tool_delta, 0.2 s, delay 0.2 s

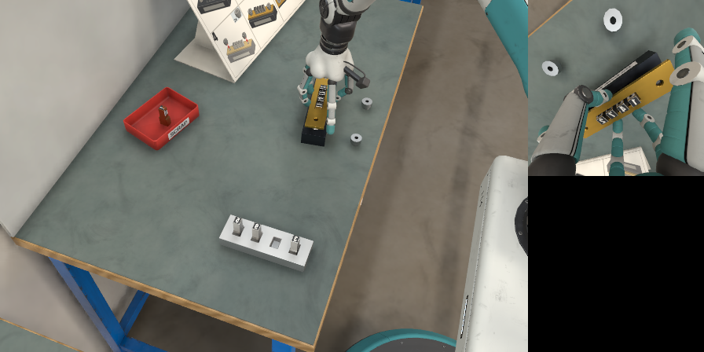R 136 865 893, -6 100 2, -97 -6 24, 49, tips 0 -23 147, 107 -35 134, 20 31 151, -19 32 151, -110 -36 132. Base. Camera 1783, 0 80 61, 100 0 0

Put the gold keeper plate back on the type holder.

R500499503500500500485t500516492i500500500m497489497r503489497l500500500 B500500500
